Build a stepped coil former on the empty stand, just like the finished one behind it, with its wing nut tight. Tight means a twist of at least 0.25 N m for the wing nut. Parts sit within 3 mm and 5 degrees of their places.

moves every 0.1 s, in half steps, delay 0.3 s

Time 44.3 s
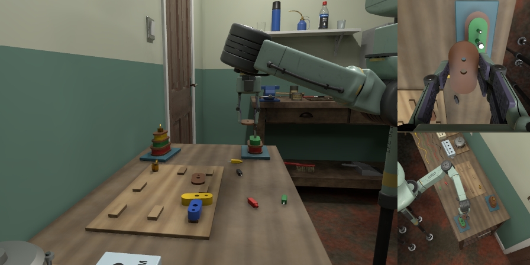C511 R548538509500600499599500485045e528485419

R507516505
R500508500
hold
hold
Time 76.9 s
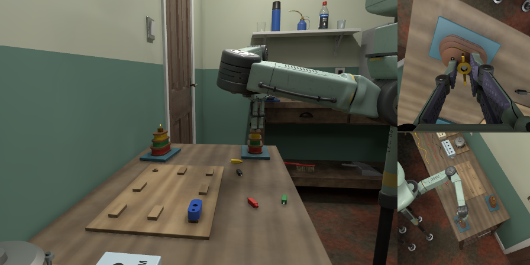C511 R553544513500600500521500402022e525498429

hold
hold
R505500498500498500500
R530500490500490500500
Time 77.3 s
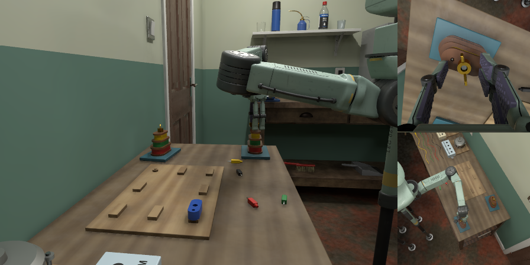C511 R553545513500600500519500402055e525498429

R553500480500482500500
R555500468500478500500
R539500460500476500500
R516500453500474500500
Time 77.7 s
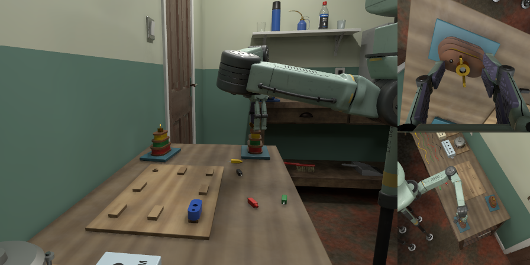C511 R556545512500600500521500402060e525497428

R499500452500476500500
R482500459501476498500
R465500469499474497500
R456500487498474499500
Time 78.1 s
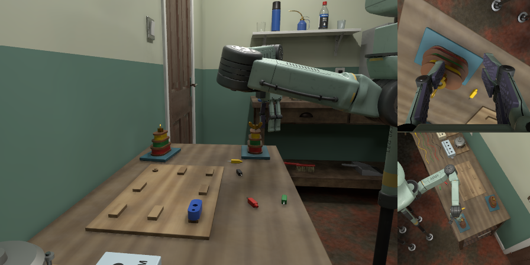C511 R564545505499600500538500407061e525495424

R452500507497476501500
R461500528500476500500
R474500544500476500500
R495500556500476500500
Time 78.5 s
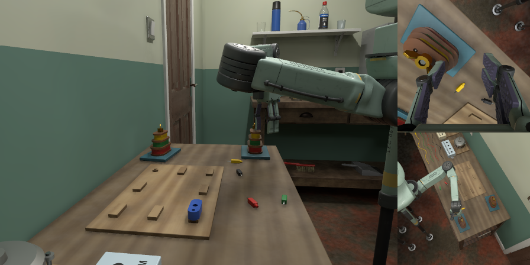C511 R558545498500600500553500415060e525495415

R513500561500474500500
R533500552502476501500
R547498538501476503500
R557498520502476501500
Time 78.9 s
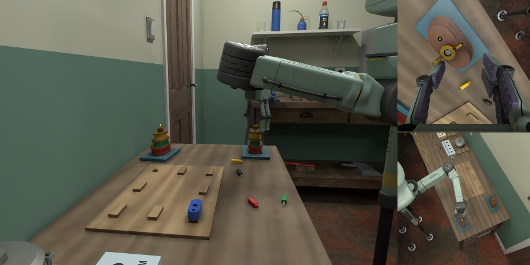C511 R553545506500600499567499426060e525494421

R555500502502476501500
R545500479500476500500
R533500466500476500500
R516498455501476498500e493498463
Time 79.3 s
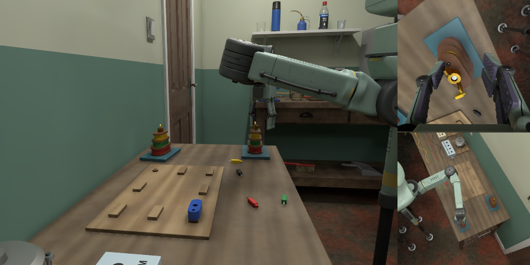C511 R561544514500600499579500439060e527491431

R497498452500476500500
R475500460500476500500
R461502474500476500500
R452500496498474499500
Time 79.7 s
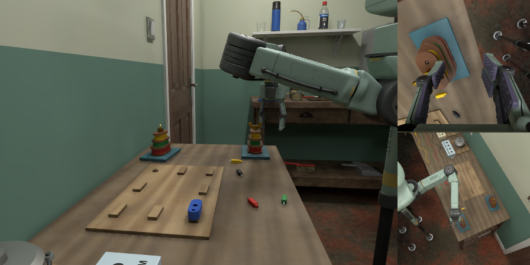C511 R568544509500600500588500453060e527488428

R450502517498474499500
R459502540500474500500
R471504551500476500500
R494502560500476500500
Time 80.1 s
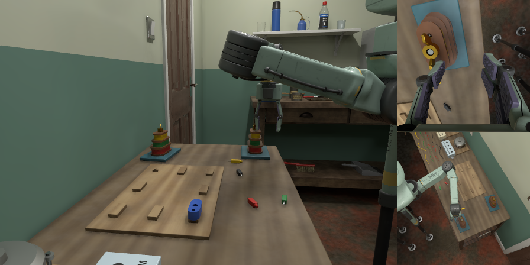C511 R562544503500600500595500469060e527488420

R513500561500476500500
R531498553502476501500
R542496540502476501500
R551498518502476501500
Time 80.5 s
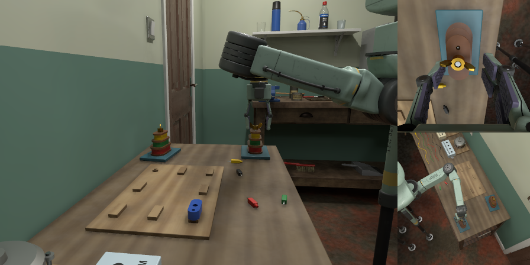C511 R556545512500600499599499486060e527488427

R548498497500476500500
R540500475500476500500
R526502461500476500500e492508476
R506502451500476500500e484526464
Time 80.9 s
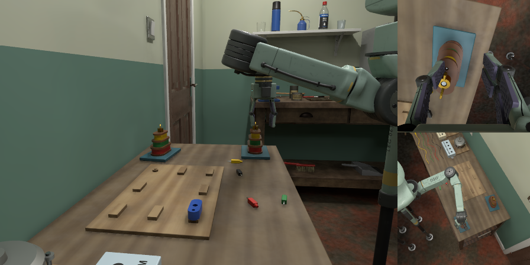C511 R563545521500600500600500504061e530485437

R488500453500476500500e483524457
R467498464500474500500
R454500480498474499500
R447502503498476499500
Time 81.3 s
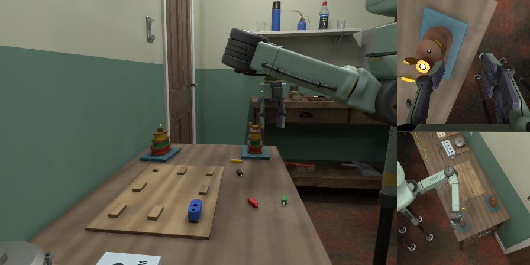C511 R569545514500600500598500521060e529486433

R446500524500476500500
R455498543500476500500
R470498555500476500500
R491498561499476502500
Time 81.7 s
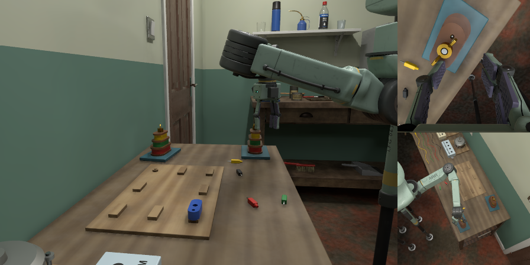C511 R561545510500600500593500538060e528487426

R510500557501476503500
R529500546502476501500
R540500530502476501500
R548500510502476501500
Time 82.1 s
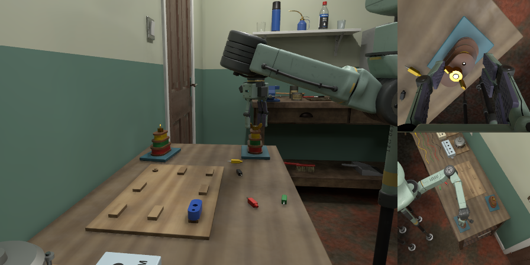C511 R555544519500600499585500553060e529486433

R547500490502476501500
R535500471500476500500e493508484
R521500457500474500500e485524473
R499500452501476498500e482520459
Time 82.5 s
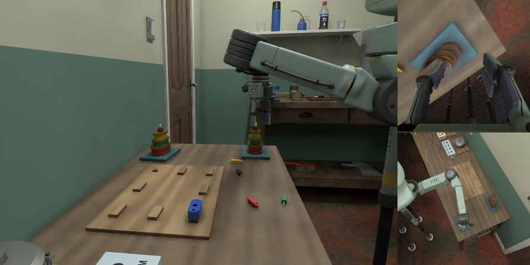C511 R562544526500600500574500567060e532484441

R477500455500476500500e487504452
R460500465498474499500
R448500480498474499500
R441500503498476499500
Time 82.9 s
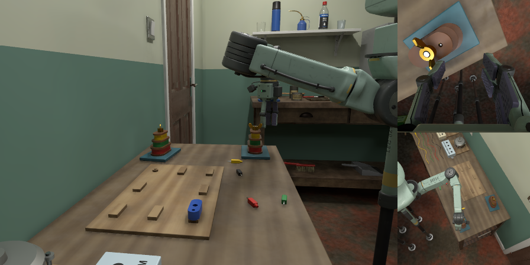C511 R566544519500600501561500579060e530486436

R440500522500476500500
R451500539500476500500
R468500539500478500486
R501502498499486502500
